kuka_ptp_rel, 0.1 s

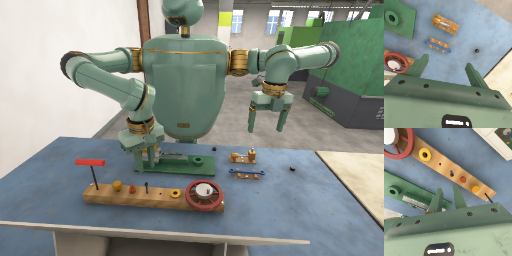R joints 101 18 -100 81 -115 99 -13, 524 -70 118, 0 0 -100, 70 -71 0, 25. L joints 122 67 -109 124 135 -107 99, 385 299 188, 0 0 -100, -17 99 0, 90. Torso joints 345. Base. Camera 953 88 473, -88 -5 -46, -7 100 2

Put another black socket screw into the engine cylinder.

R: PTP_REL {A1 0.13, A2 -1.19, A3 -0.83, A4 -2.77, A5 1.34, A6 -0.74, A7 -9.85}
R: GRIP(28.5)
